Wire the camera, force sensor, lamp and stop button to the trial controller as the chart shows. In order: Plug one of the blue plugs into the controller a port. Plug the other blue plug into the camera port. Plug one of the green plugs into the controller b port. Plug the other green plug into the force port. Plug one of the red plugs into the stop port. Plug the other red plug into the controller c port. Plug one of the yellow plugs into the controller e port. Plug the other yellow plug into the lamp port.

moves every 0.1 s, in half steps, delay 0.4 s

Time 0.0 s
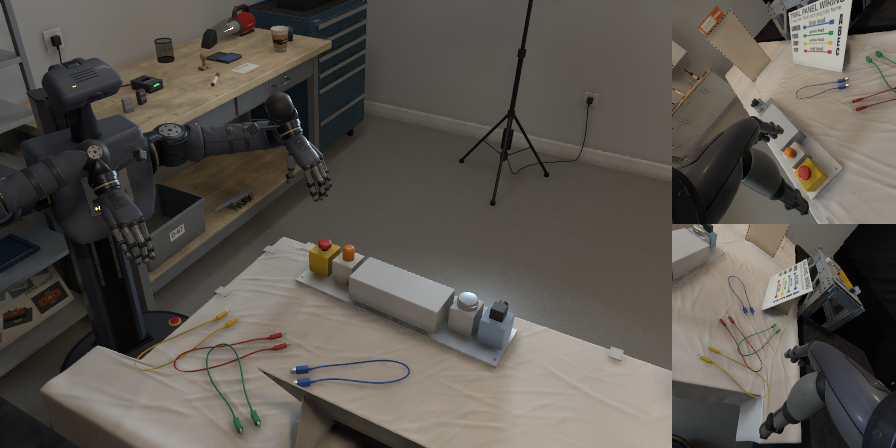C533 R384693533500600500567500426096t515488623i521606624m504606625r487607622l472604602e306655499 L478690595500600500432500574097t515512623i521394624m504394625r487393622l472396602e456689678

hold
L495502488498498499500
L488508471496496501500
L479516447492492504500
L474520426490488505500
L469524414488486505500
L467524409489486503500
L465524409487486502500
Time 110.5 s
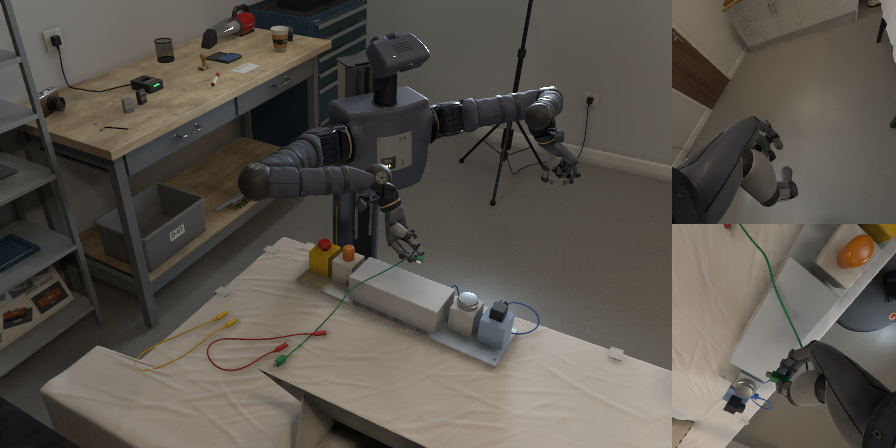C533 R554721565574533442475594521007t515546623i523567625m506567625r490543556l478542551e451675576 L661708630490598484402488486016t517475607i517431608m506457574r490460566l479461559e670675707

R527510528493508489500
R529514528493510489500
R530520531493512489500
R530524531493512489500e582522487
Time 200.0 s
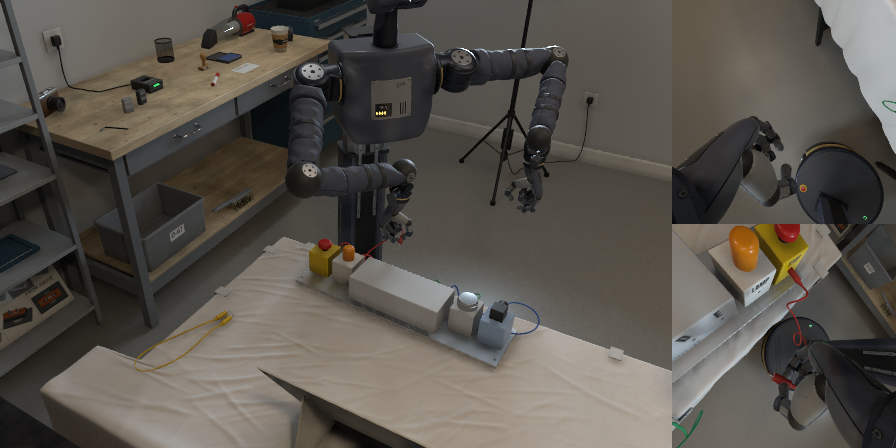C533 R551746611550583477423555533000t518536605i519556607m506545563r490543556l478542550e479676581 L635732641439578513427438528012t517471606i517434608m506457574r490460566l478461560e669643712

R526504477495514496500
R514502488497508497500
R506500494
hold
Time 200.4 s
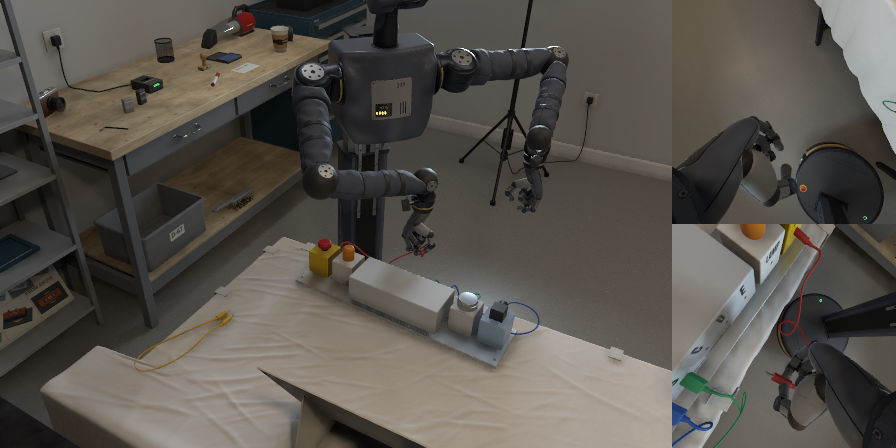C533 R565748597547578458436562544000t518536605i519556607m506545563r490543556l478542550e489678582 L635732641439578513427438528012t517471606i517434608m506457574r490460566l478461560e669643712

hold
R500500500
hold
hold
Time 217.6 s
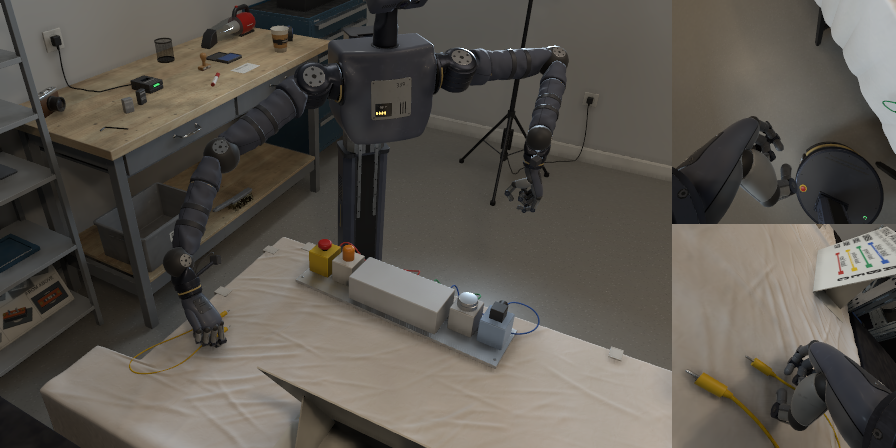C533 R419761525485599497575509435011t517528607i517566608m507543574r490540566l478539559e424671605 L635732641439578513427438528012t517471606i517434608m506457574r490460566l478461560e669643712

R493488565513504473500
R494490551511504478500
R498494531507504485500
R500498513
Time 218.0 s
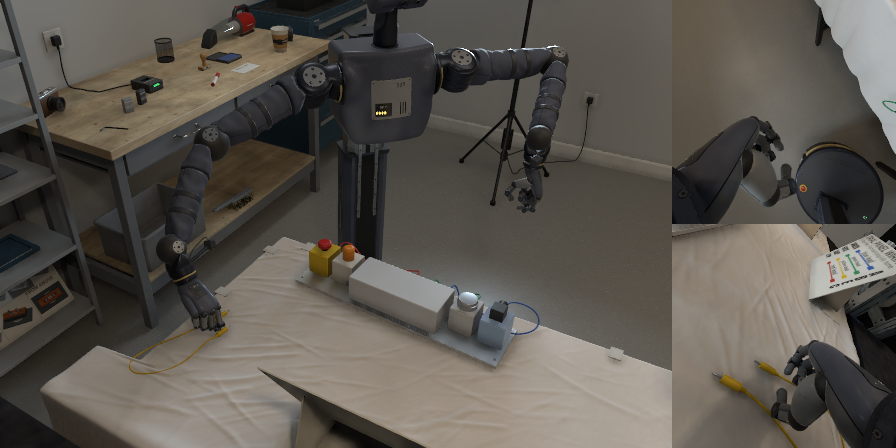C533 R418754534496600503575505434011t517528607i518566608m507543574r490540566l478539559e418665610 L635732641439578513427438528012t517471606i517434608m506457574r490460566l478461560e669643712

hold
hold
R500500500
R506508508502498501500
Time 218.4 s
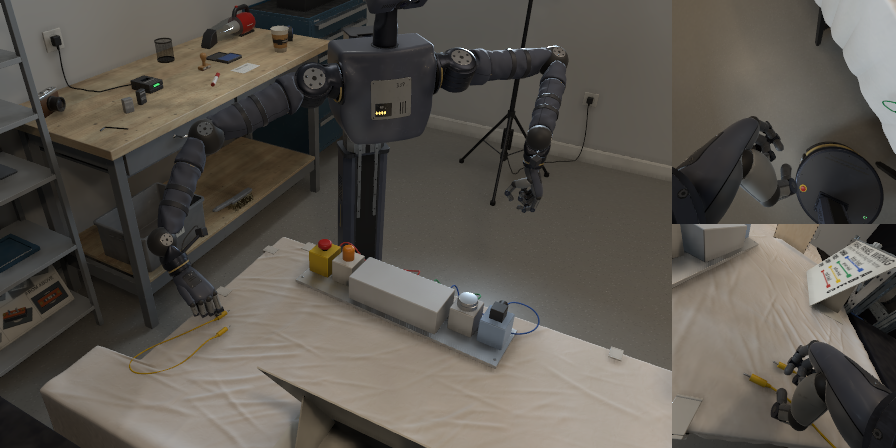C533 R418753544510599509573499432011t517528607i518566608m507543574r490540566l478539559e413663616 L635732641439578513427438528012t517471606i517434608m506457574r490460566l478461560e669643712

R517520518502496501500
R524532525502496501500
R522536524500496500500
R515538518500496500500
R506534506
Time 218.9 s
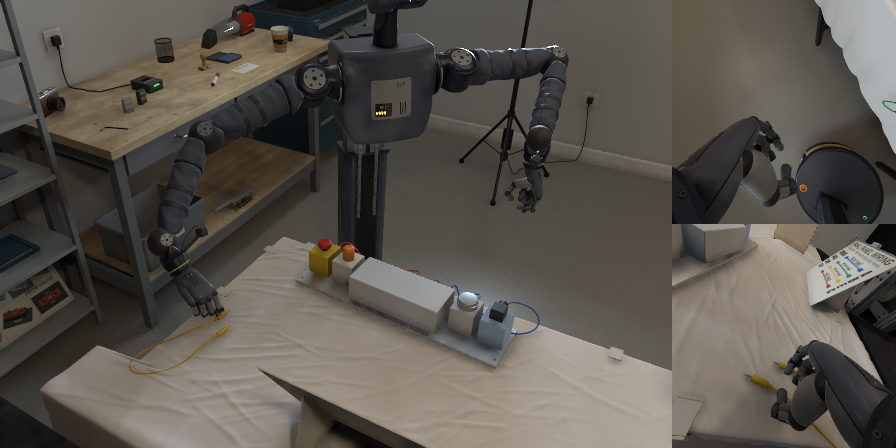C533 R419753544510599510573500432011t517528607i518566608m507543574r490540566l478539559e413663616 L635732641439578513427438528012t517471606i517434608m506457574r490460566l478461560e669643712

R502526501
hold
hold
hold
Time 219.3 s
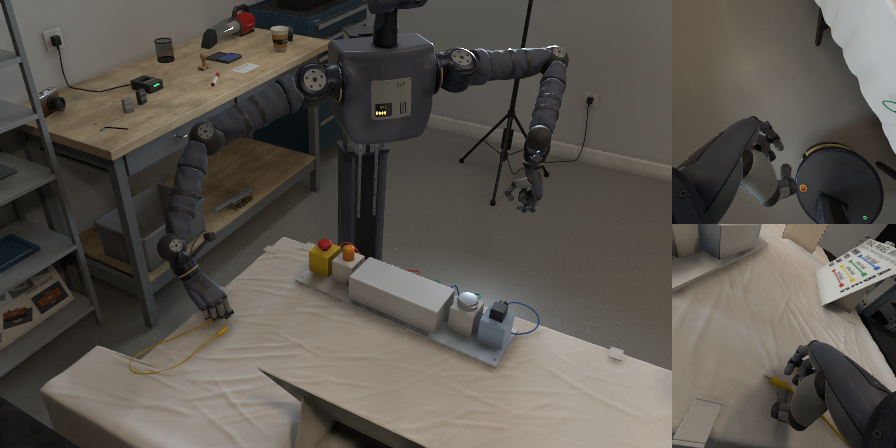C533 R423761549509599511575500434011t517528607i518566608m507543574r490540566l478539559e413665617 L635732641439578513427438528012t517471606i517434608m506457574r490460566l478461560e669643712

Rt500505500i500495500
hold
hold
Ri500495500
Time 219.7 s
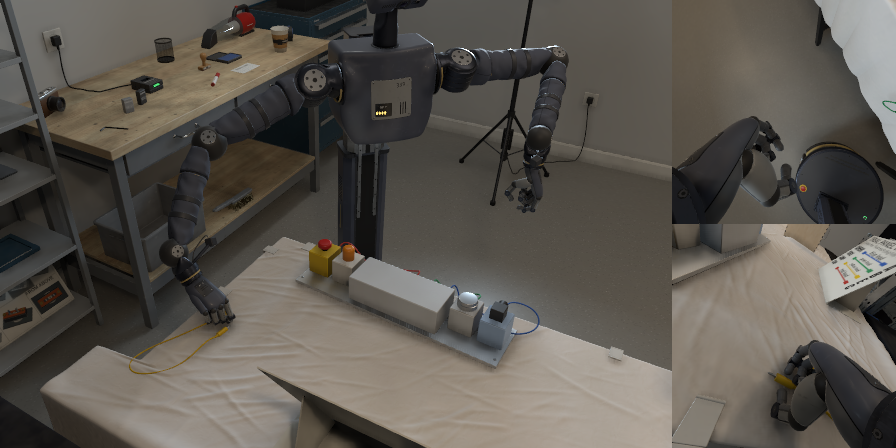C533 R423764549509599511576500434011t517528606i518566608m507543574r490540566l478539559e415668616 L635732641439578513427438528012t517471606i517434608m506457574r490460566l478461560e669643712

Rt500501500i500495500
Rt500501500
Rt500499500i500499500
Rt501506496i501494496m500500499r500500498l500500499
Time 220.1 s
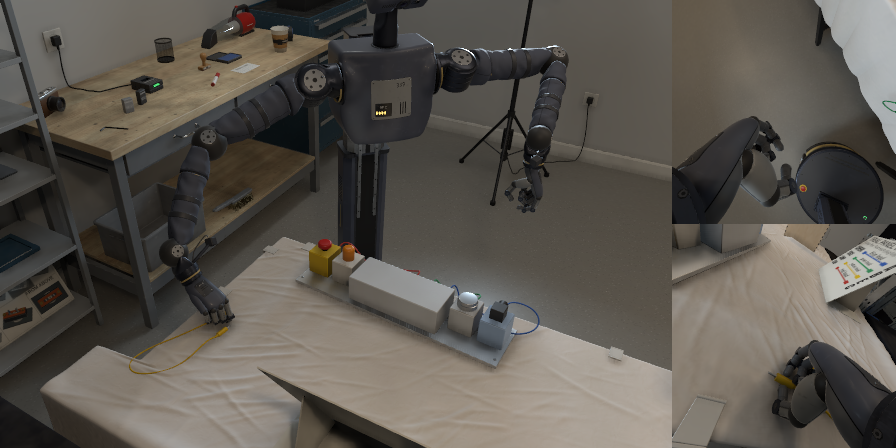C533 R423764549509599511576500435005t517533606i518561608m507543574r490540566l478539559e415667616 L635732641439578513427438528012t517471606i517434608m506457574r490460566l478461560e669643712

Rt502513492i503487491m500500497r500500497l501500498
Rt503519489i504483488l501501497
Rt502517491i503484490m500500497r500500497
Rt502517491i503483490m500500497r500500497l501501497
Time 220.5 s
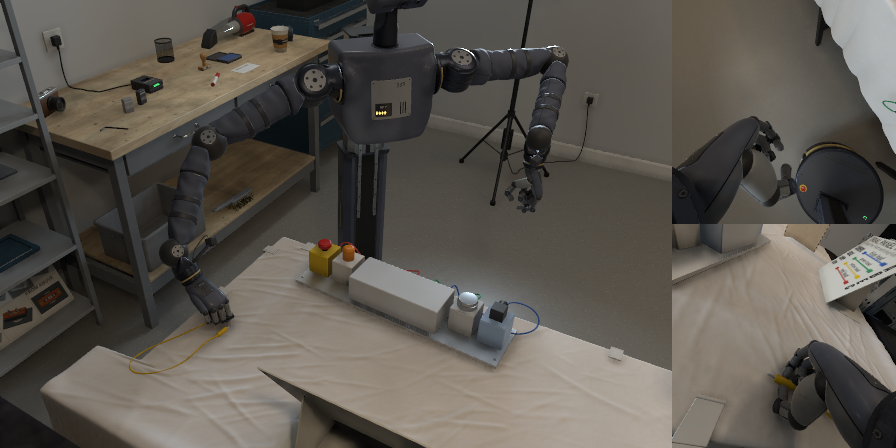C533 R423764549509599511576500435003t517533607i518558608m507543574r490540566l478539559e415667616 L635732641439578513427438528012t517471606i517434608m506457574r490460566l478461560e669643712

Rm500500497r500500497
Ri503483489m500500497r500500497l500500498
Rt503517490m500500497r500500497l500500498
R500488500
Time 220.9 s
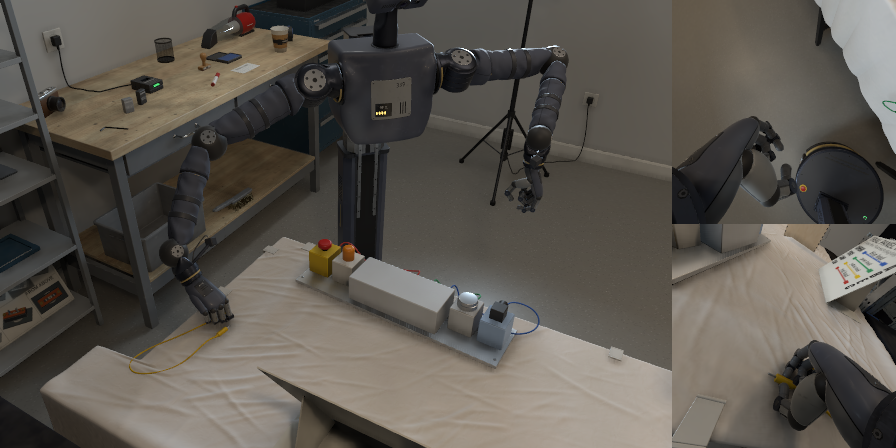C533 R423764549509599511576500435000t518536605i519556607m507543570r490540563l479540556e415668616 L635732641439578513427438528012t517471606i517434608m506457574r490460566l478461560e669643712

R500468500m500500497r500501498l500501498
R503454509502496501500
R513454523504486501500
R524462537506476500500m500501499r499501499l500501499
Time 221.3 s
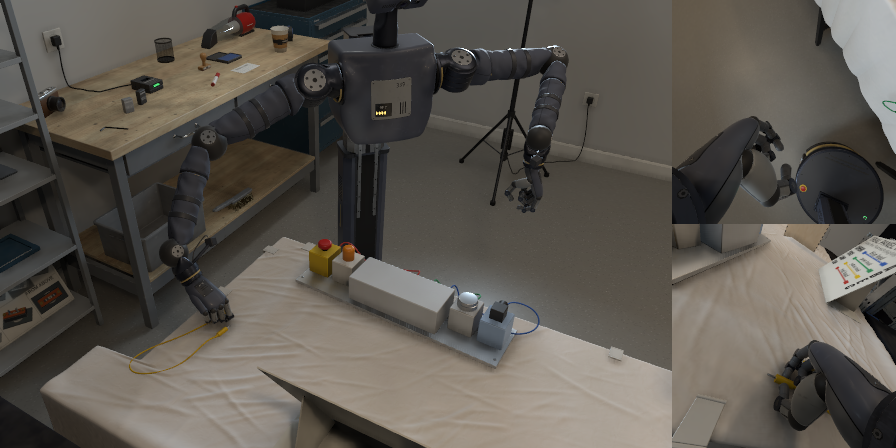C533 R423764549509599511576500435000t517536605i519556607m507543566r490540559l479540553e415668616 L635732641439578513427438528012t517471606i517434608m506457574r490460566l478461560e669643712

R532474550507468498500
R538480559509464499500
R539482561511462499500m500501499r500501499
R537482560509462499500
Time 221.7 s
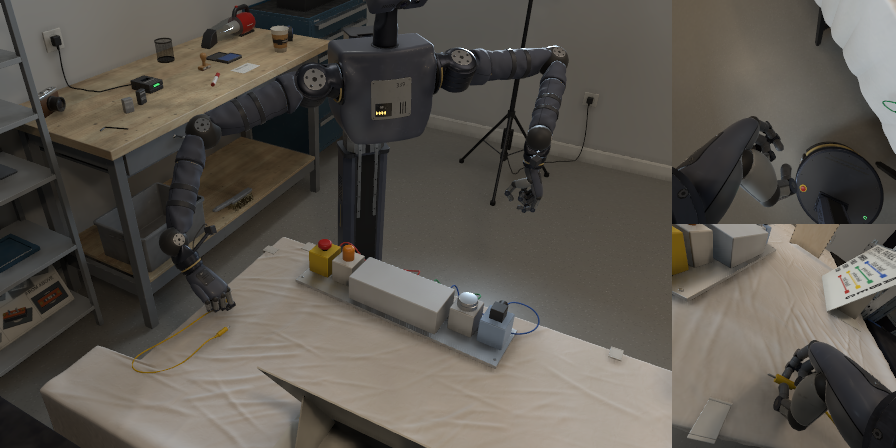C533 R425755552507599513580502440000t518536605i519556607m507543564r491541558l479541552e411661619 L635732641439578513427438528012t517471606i517434608m506457574r490460566l478461560e669643712

R538484559509462499500
R538484559509462499500
R540484559509462499500
R538484559507462498500
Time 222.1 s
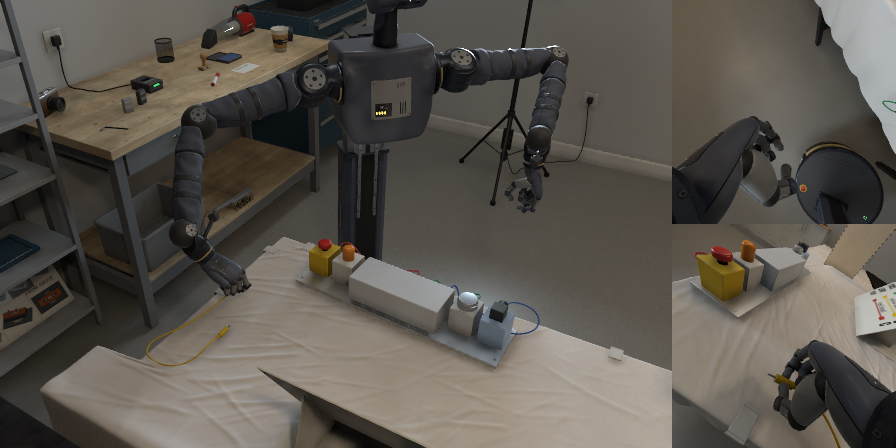C533 R433751565504598521593504463000t518536605i519556607m507545563r490542557l478542551e408655622 L635732641439578513427438528012t517471606i517434608m506457574r490460566l478461560e669643712

R536484558507462498500
R538486557508462496500
R538486557508460496500
R537488554506460496500
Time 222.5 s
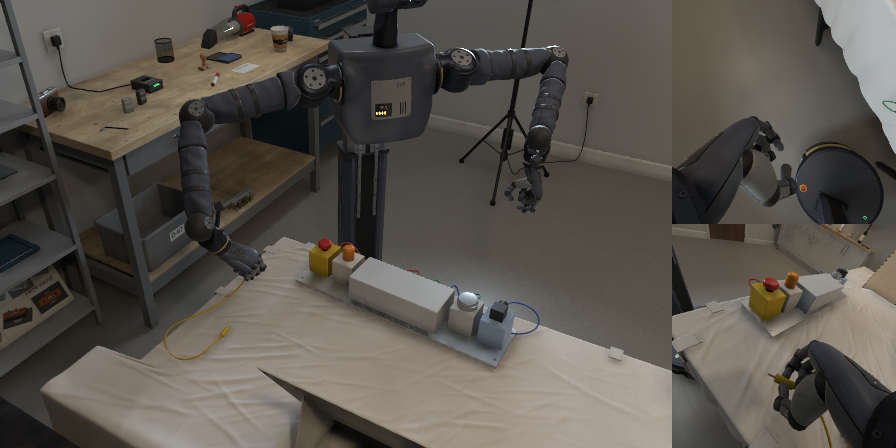C533 R441747578497596526599505490000t518536605i519556607m507545563r490542556l478542551e407652624 L635732641439578513427438528012t517471606i517434608m506457574r490460566l478461560e669643712

R536488552506462496500
R538490552506462496500
R538490552506462496500
R538490552506462494500
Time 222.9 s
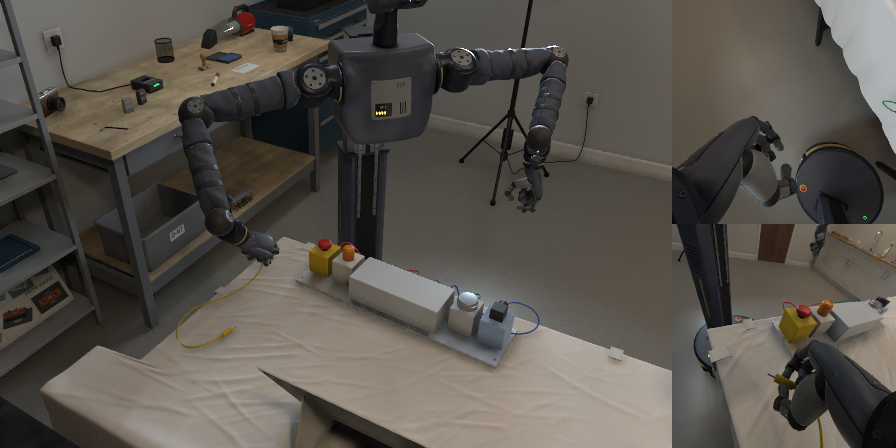C533 R448744590491595529598503520000t518536605i519556607m507545563r490542556l478542551e406651625 L635732641439578513427438528012t517471606i517434608m506457574r490460566l478461560e669643712

R538492550504462493500
R536494550504462493500
R536494550502464492500
R537496548502464492500
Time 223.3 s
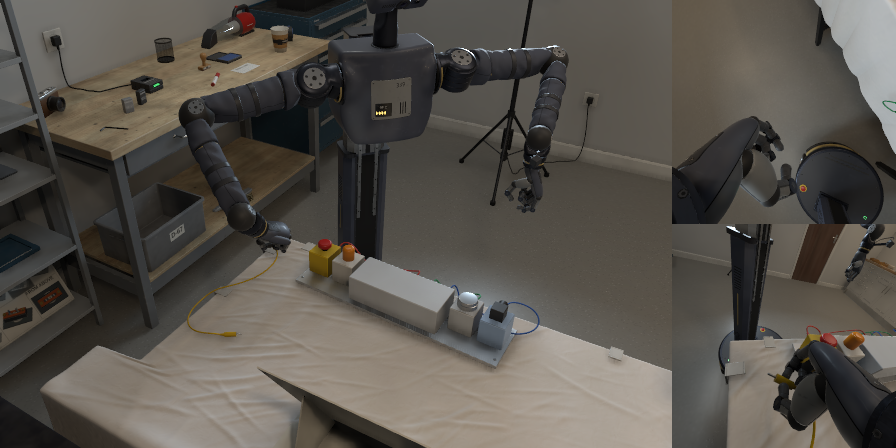C533 R456742601486595529589499546000t518536605i519556607m507545563r490542556l478542551e407651624 L635732641439578513427438528012t517471606i517434608m506457574r490460566l478461560e669643712

R536496545503462490500
R536496543503462490500
R538498544503462490500e517520474
R541498543501462490500
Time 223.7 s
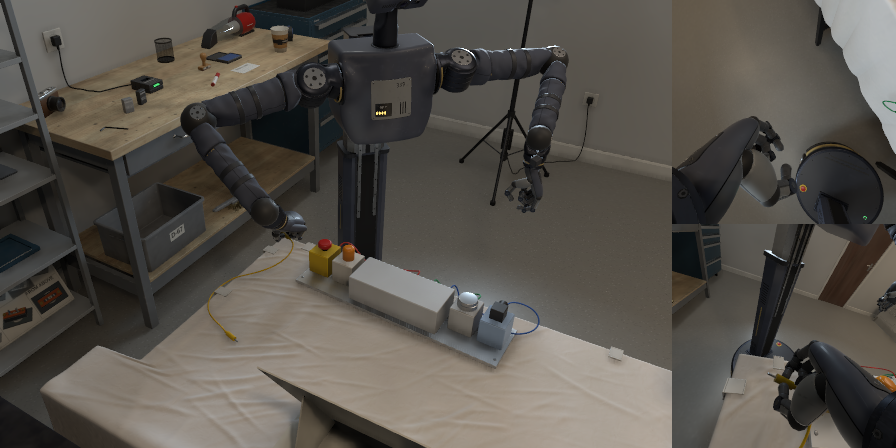C533 R464741612484595527572493569000t518536605i519556607m507545563r490542556l478542551e408654622 L635732641439578513427438528012t517471606i517434608m506457574r490460566l478461560e669643712

R541498541502464488500
R541498541502464488500
R542500539501464485500
R545500536501464485500
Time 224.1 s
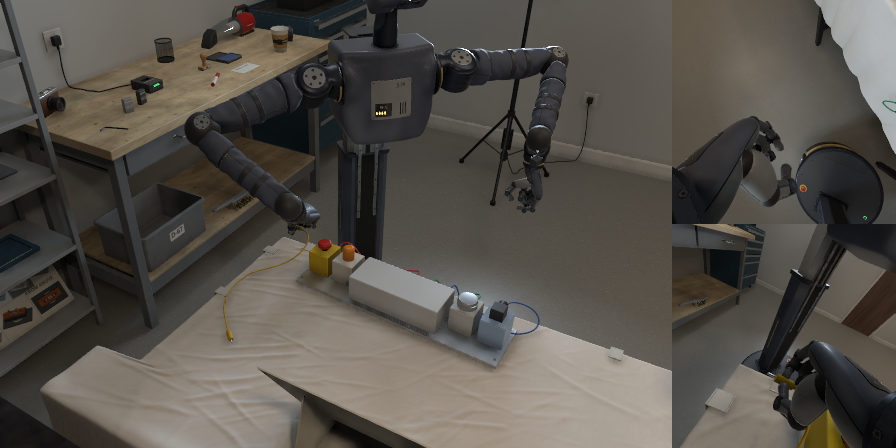C533 R472740621483596524549487586000t518536605i519556607m507545563r490542556l478542551e411659618 L635732641439578513427438528012t517471606i517434608m506457574r490460566l478461560e669643712

R546500532501466485500
R548500528501466484500
R549500524501464484500
R553502519497466484500
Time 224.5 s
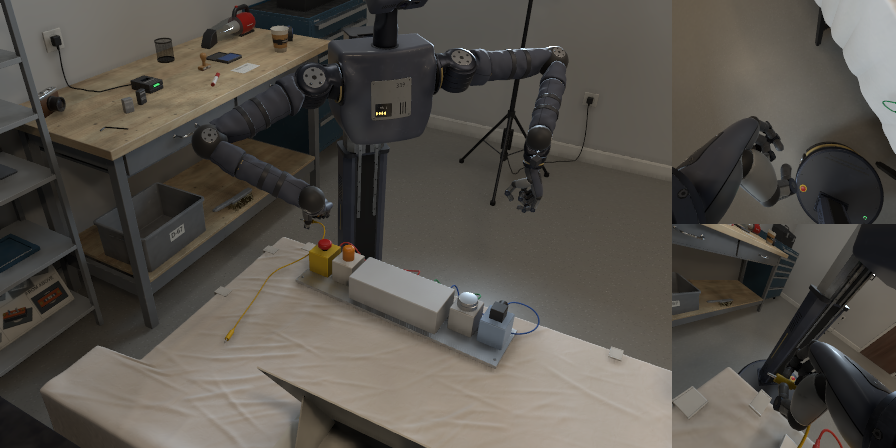C533 R481740629487597520523484596000t518536605i519556607m507545563r490542556l478542551e416665613 L635732641439578513427438528012t517471606i517434608m506457574r490460566l478461560e669644712

R557502512491468482500
R561500507489468482500
R563500502487468481500
R564502496487470481500
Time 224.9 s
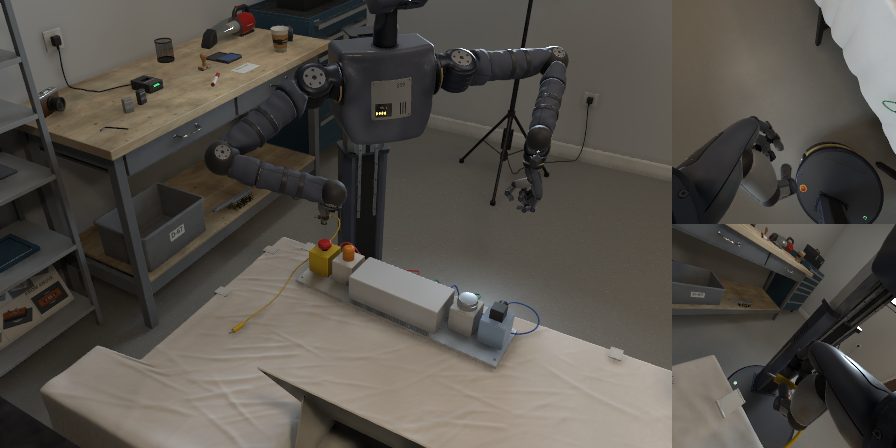C533 R491740635493598517495482598000t518536605i519556607m507545563r490542556l478542551e424674606 L635732641439578513427438528012t517471606i517434608m506457574r490460566l478461560e669644712

R562504491487470481500
R559504486483472482500
R557506481476476482500
R556508478473478481500
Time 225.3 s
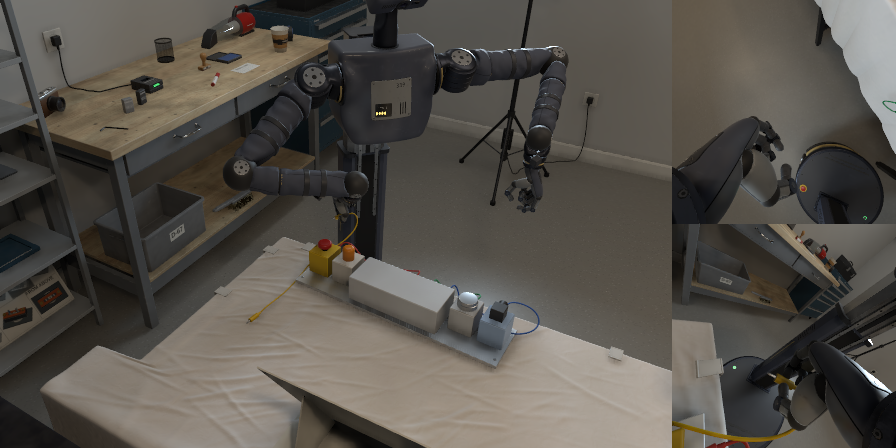C533 R505741635503600508471493595000t518536605i519556607m507545563r490542556l478542551e437681599 L635732641439578513427438528012t517471606i517434608m506457574r490460566l478461560e669644712

R554508476473480481500
R554508471473480481500
R550510468470480482500e539498483
R552512464470482484500
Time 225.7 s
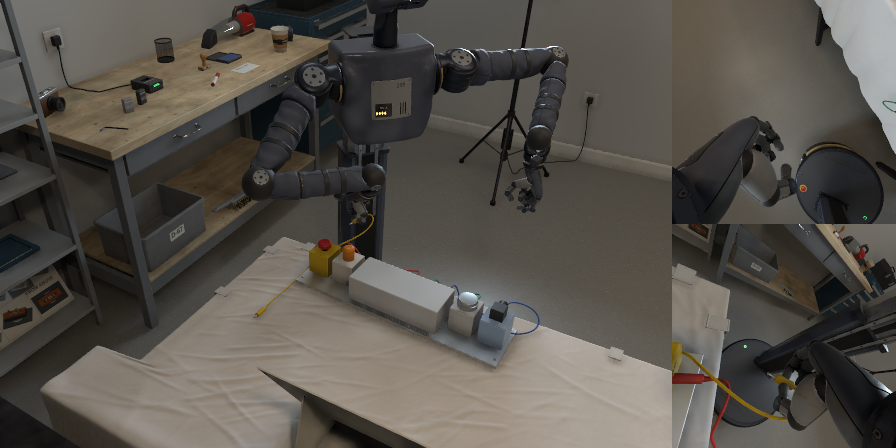C533 R517742632514599498454508589000t518536605i519556607m507545563r490542556l478542551e449686594 L635732641439578513427438528012t517471606i517434608m506457574r490460566l478461560e669644712

R558514458467486485500
R562516453466486487500
R563518449466488489500
R553516454470490490500
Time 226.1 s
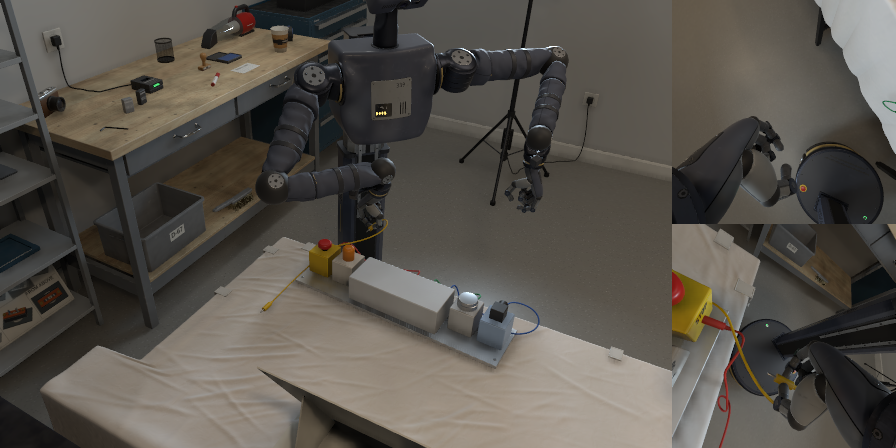C533 R530744624531593479444535575000t518536605i519556607m507545563r490542556l478542551e459687591 L635732641439578513427438528012t517471606i517434608m506457574r490460566l478461560e669644712

R538510468477492493500
R523506480485494495500
R513504487
R506502496496500499500
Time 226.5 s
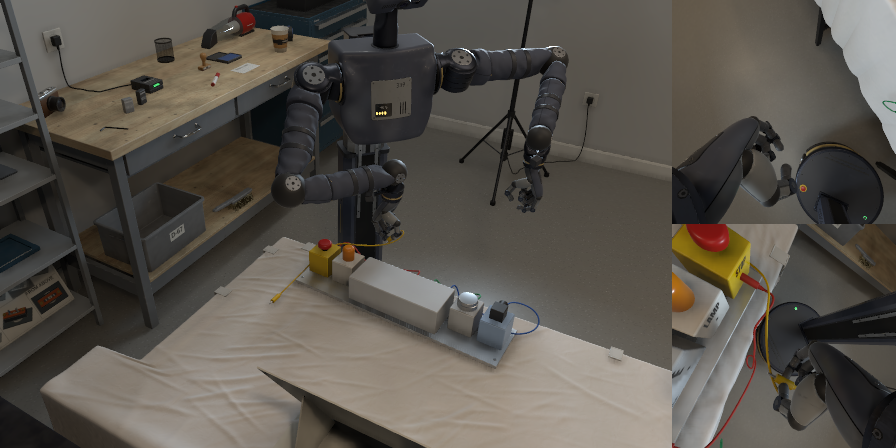C533 R543747613541582461441557558000t518536605i519556607m507545563r490542556l478542551e469688589 L635732641439578513427438528012t517471606i517434608m506457574r490460566l478461560e669643712

R503500499
Rt502519489i504482488r500501499
hold
hold
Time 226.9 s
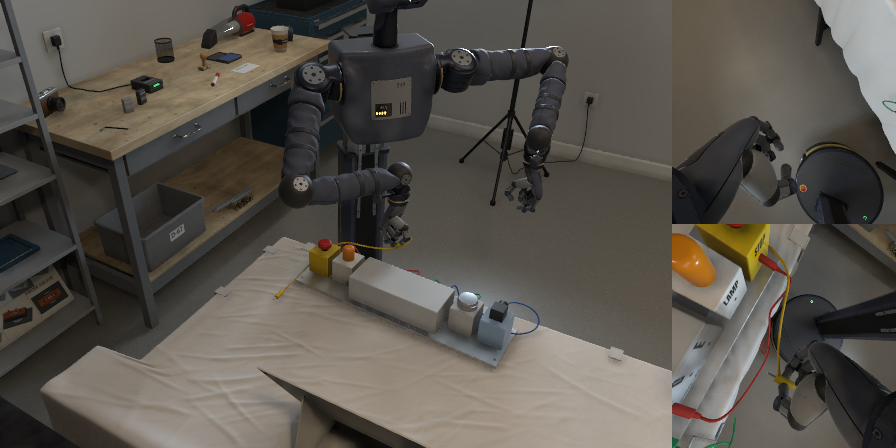C533 R548748609545577455441563550000t518536605i519556607m507545563r490542556l478542551e474688588 L635732641439578513427438528012t517471606i517434608m506457574r490460566l478461560e669643712

hold
hold
R490500486500498500500
R478500470
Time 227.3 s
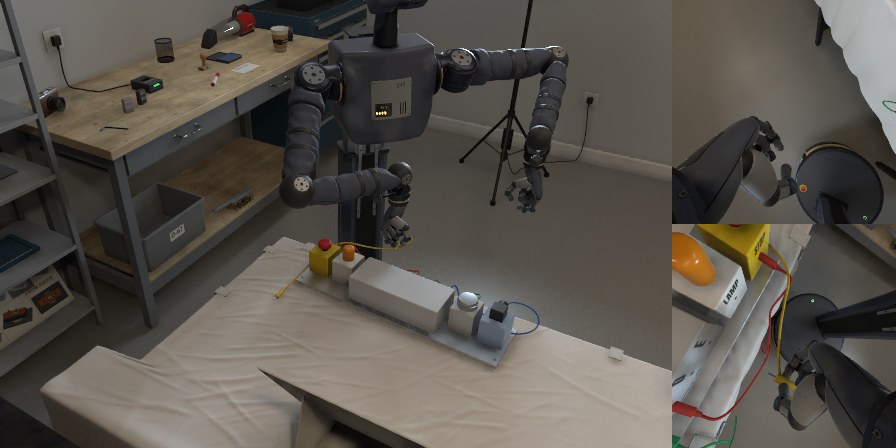C533 R548748609545577454441564550000t518536605i519556607m507545563r490543556l478542551e474688588 L635732641439578513427438528012t517471606i517434608m506457574r490460566l478461560e669643712

R469500454
R463500446499498502500
R466500449
R473500460497498501500
R477502467
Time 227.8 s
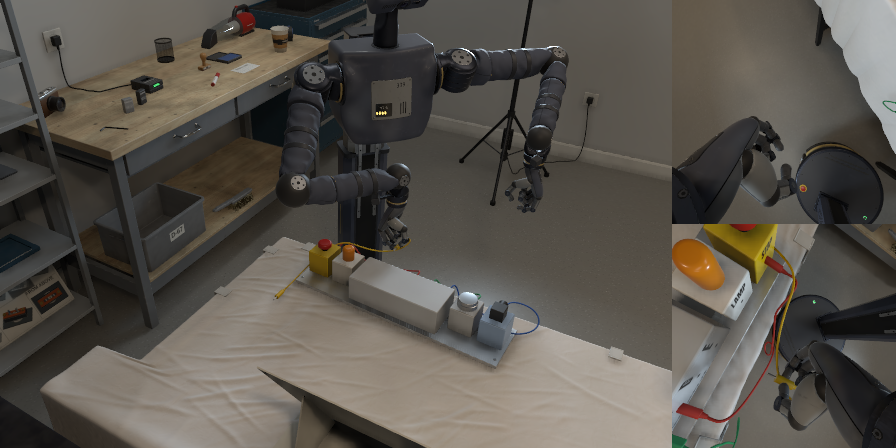C533 R546748606545577455441564549000t517536605i519556607m507545563r490543556l478542551e471687588 L635732641439578513427438528012t517471606i517434608m506457574r490460566l478461560e669643712

R480508470
R485516476
R489520484
R492520491e496498501
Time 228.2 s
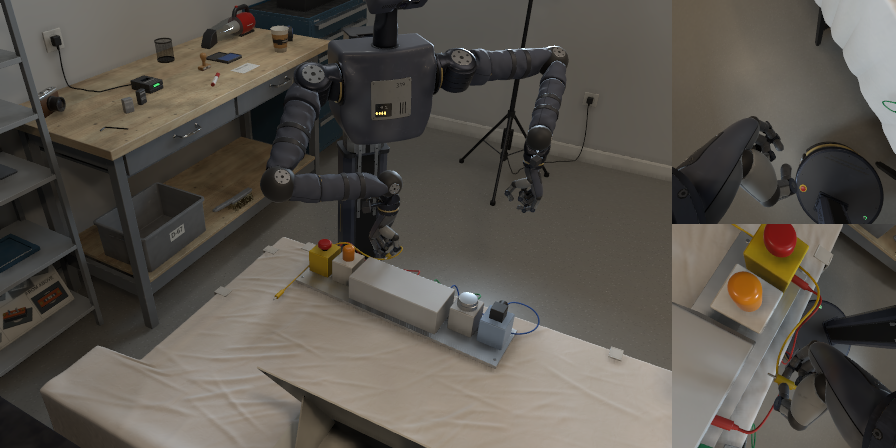C533 R539749596545577455440564548000t517536605i519556607m507545563r490543556l478542551e462682587 L635732641439578513427438528012t517471606i517434608m506457574r490460566l478461560e669643712

R496516494
R496508494
R494504492
R493500489
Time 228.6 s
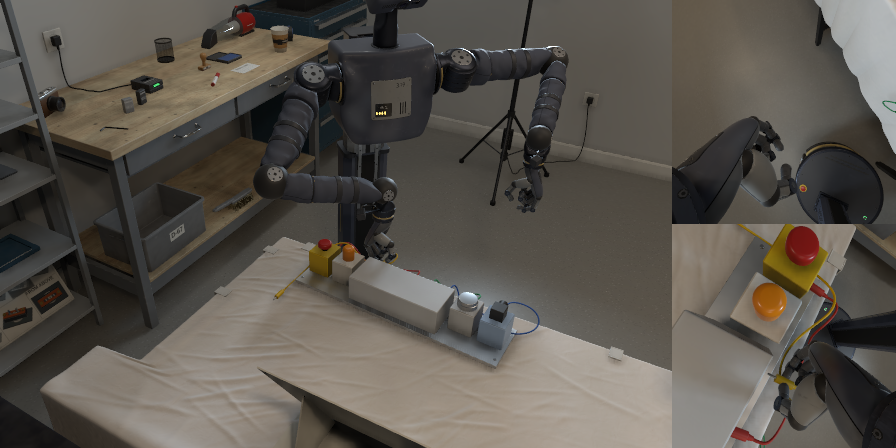C533 R536751591545577455440564548000t517536605i519556607m507545563r490543556l478542551e458681587 L635732641439578513427438528012t517471606i517434608m506457574r490460566l478461560e669643712

R495498490
R494498492
R493500489
hold
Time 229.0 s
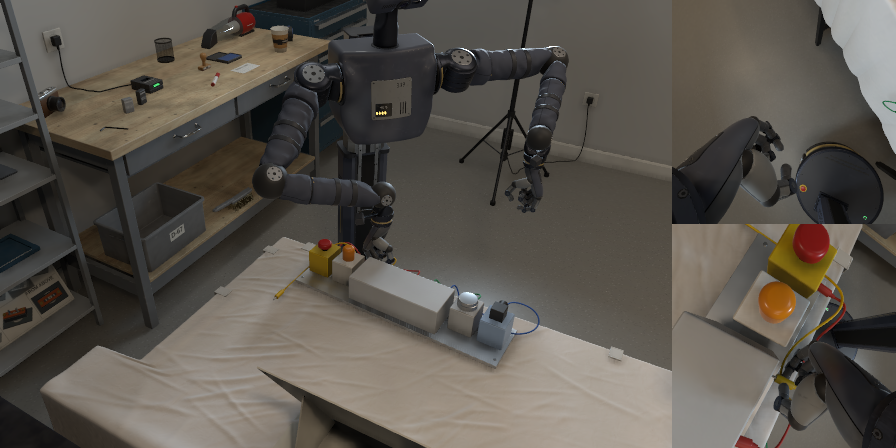C533 R535754590545577455440564548000t517536605i519556607m507545563r490543556l478542551e457680587 L635732641439578513427438528012t517471606i517434608m506457574r490460566l478461560e669643712

hold
hold
hold
R494498487501502498500
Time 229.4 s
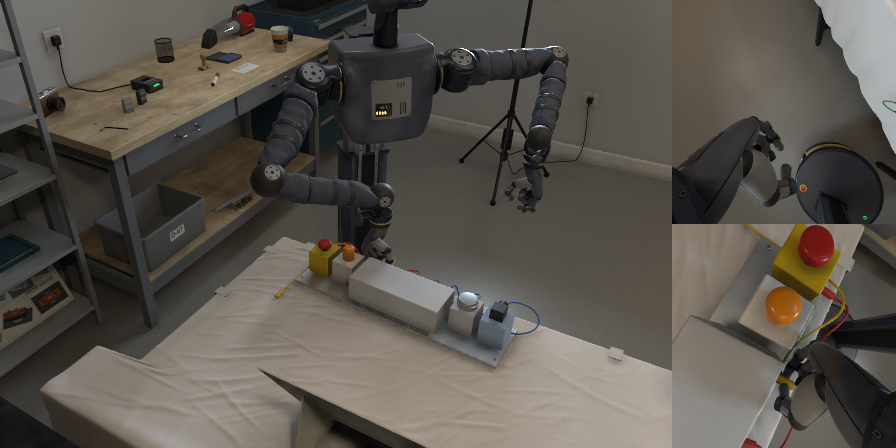C533 R534754588545577455440564548000t517536605i519556608m507545563r490543556l478542551e456680588 L635732641439578513427438528012t517471606i517434608m506457574r490460566l478461560e669643712

R490498480503502499500
R484498472503504499500
R481498467501504498500
R483500469
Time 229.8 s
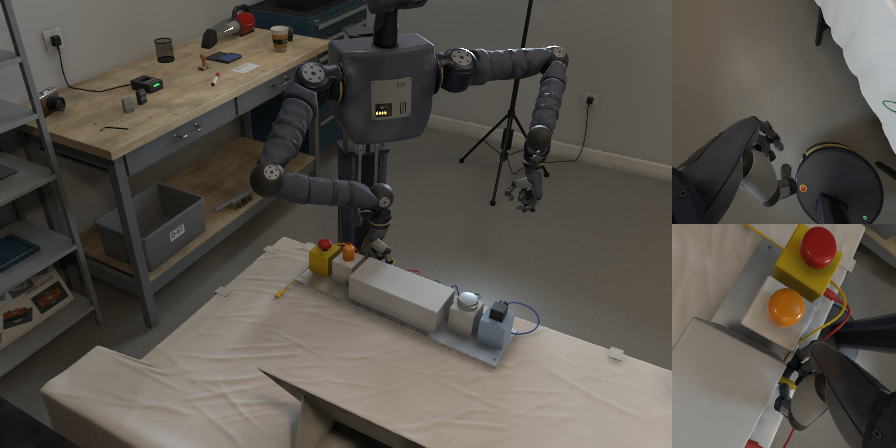C533 R534754588545577455440564548000t517536605i519556608m507545563r490543556l478542551e456680588 L635732641439578513427438528012t517471606i517434608m506457574r490460566l478461560e669643712

hold
hold
R494500485497498503500
R498500493494494504500
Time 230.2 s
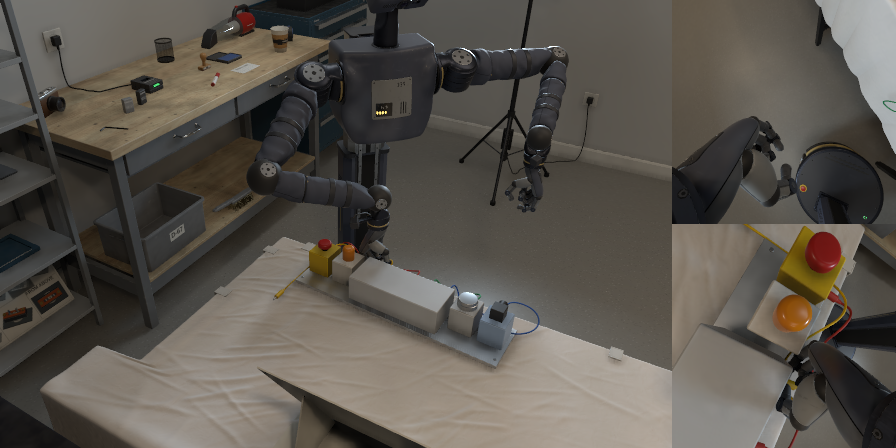C533 R532754586546577456442564551000t514537605i518557608m507545563r490543556l478542551e453679588 L635732642439578513427438528012t517471606i517434608m506457574r490460566l478461560e669643712

R501500498492490506500
R503500503492490506500
R503500503
hold
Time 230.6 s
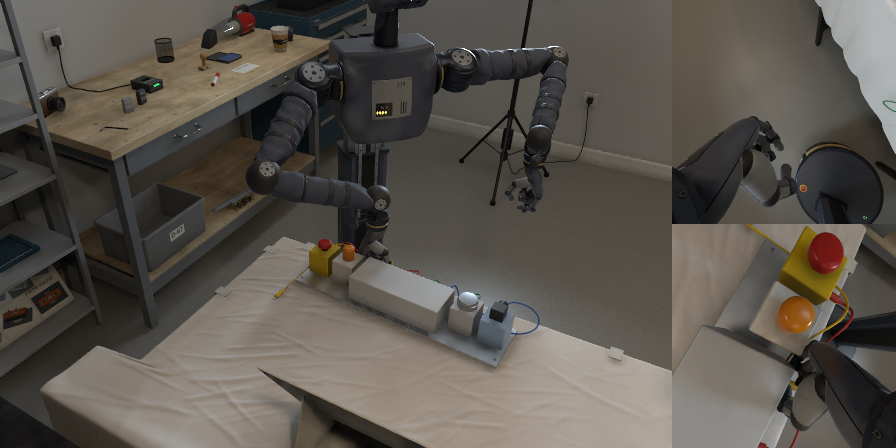C533 R532754585546577455441564550000t513537605i518557608m507545563r490543556l478542551e453679588 L635732642439578513427438528012t517471606i517434608m506457574r490460566l478461560e669643712

R502500501500498500500
hold
hold
Rt503513494i503487492m500499503r500499502l500499501
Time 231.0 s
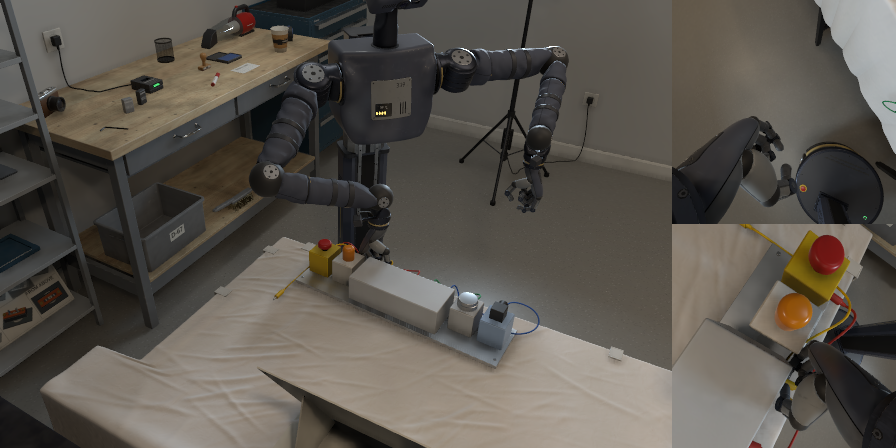C533 R532754586545576454437564544000t516536605i519556608m507545563r490543556l478542551e456679587 L635732641439578513427438528012t517471606i517434608m506457574r490460566l478461560e669643712

Rt502502498i500499497m500499506r500498506l500499503
Rt501493501i499508500m500498508l501497506
Rt502492501i499510500r500498508l501498507
Rt501492502i499509501m500500502r500499505
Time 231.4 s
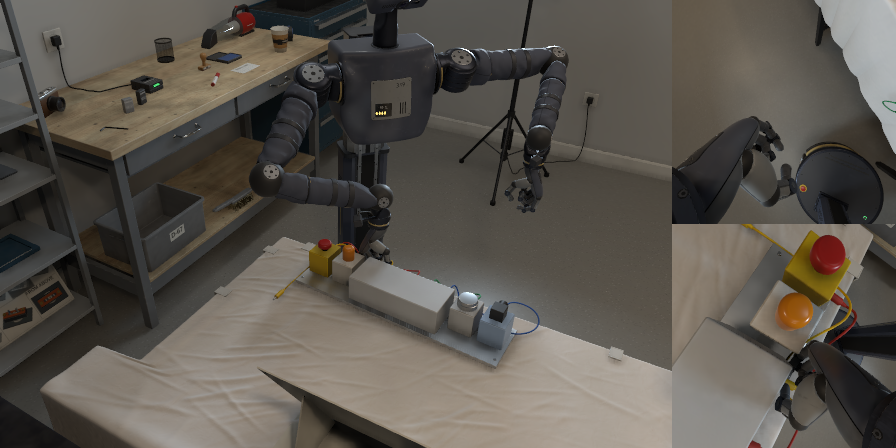C533 R532754586546577454436564543000t516536605i519556608m507545563r490543556l478542551e456679587 L635732641439578513427438528012t517471606i517434608m506457574r490460566l478461560e669643712

Rt500496501i499504500m499501504r500499503
Rt500499500r500500501l500500501
R497498501t500501500i500499500r500500501
R491486510
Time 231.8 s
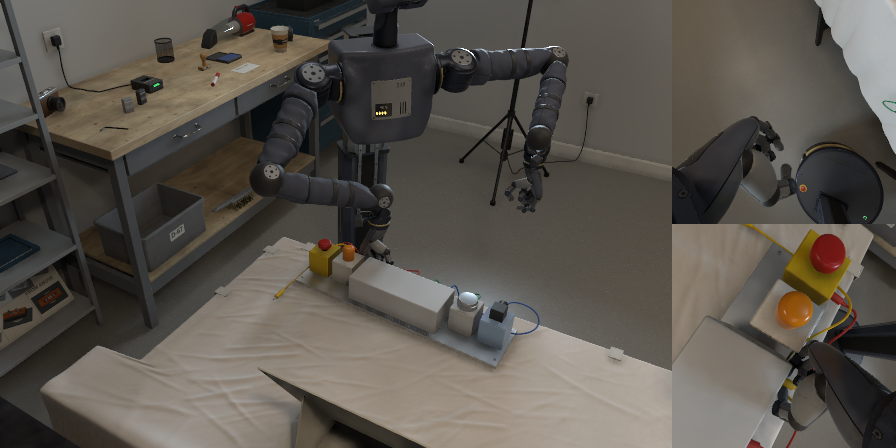C533 R533754586546576455436564543009t517530606i518564608m507543571r490540564l479539558e456679587 L635732641439578513427438528012t517471606i517434608m506457574r490460566l478461560e669643712

R485470520t500501500
R498460537
R515454551
R519440550502496507500
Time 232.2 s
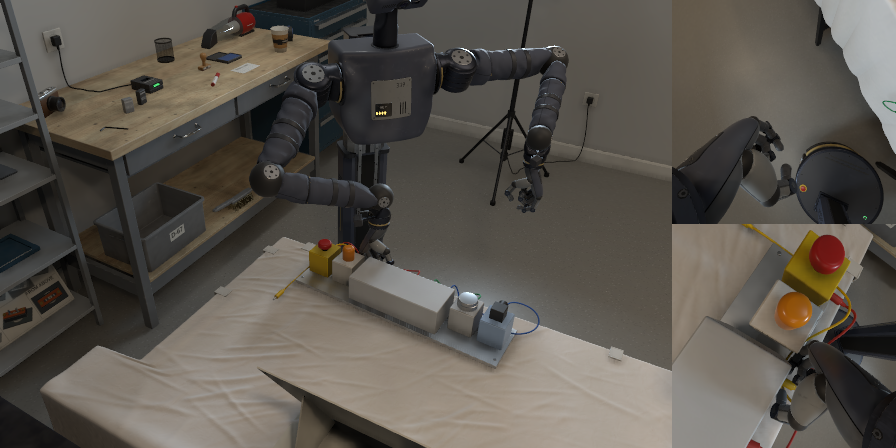C533 R532753586546577455436564543013t518528607i517567608m506544574r490540566l479539559e456679587 L635732641439578513427438528012t517471606i517434608m506457574r490460566l478461560e669643712

R508428539504492514500e540476475
R491428516505490516500
R472434497509490518500
R454440485513494519500
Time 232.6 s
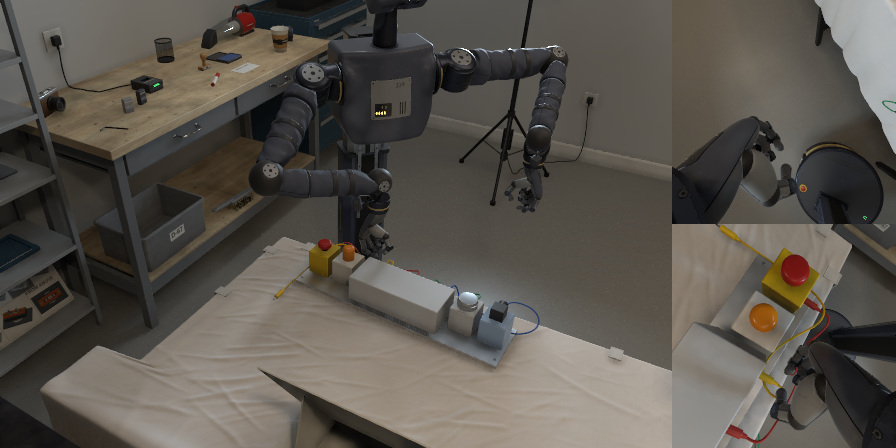C533 R533744595546577455436563543012t518528607i517566608m506544574r490540566l479539559e456678587 L635732641439578513427438528012t517471606i517434608m506457574r490460566l478461560e669643712

R444444479513498519500
R429454473513502517500
R418464467514504515500
R410478466513508513500
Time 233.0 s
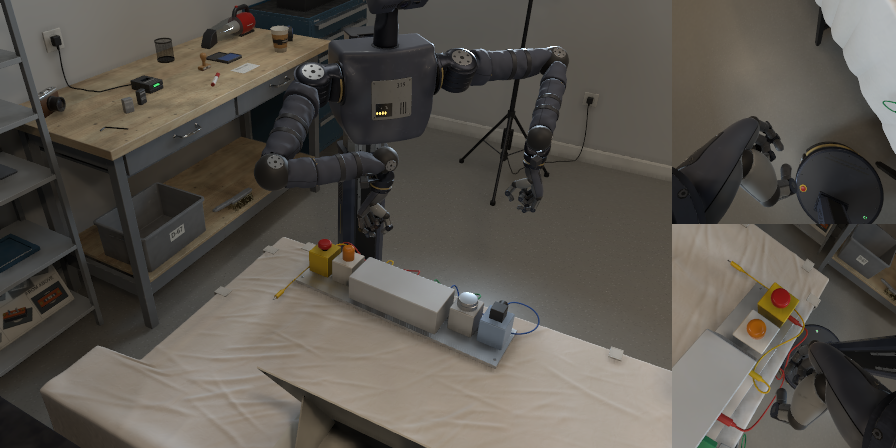C533 R531731598540583461427555541012t518528607i517566608m506544574r490540566l479539559e460672582 L635732641439578513427438528012t517471606i517434608m506457574r490460566l478461560e669644712

R404490465509512511500
R402500464505512510500
R404508466501508509500
R407520470497504510500
